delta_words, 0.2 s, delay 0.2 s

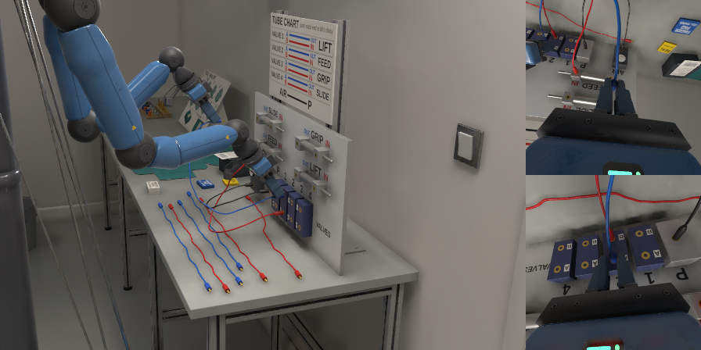R 53 601 1695, 54 82 20, -35 0 94, 18. L -143 428 1878, 54 82 20, -34 0 94, 11. Base. Camera 734, 1 31 95, 100 -2 0

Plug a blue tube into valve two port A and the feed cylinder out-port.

R left 41 up 52 near 15 L right 21 down 11 away 8 close 11 B500500500
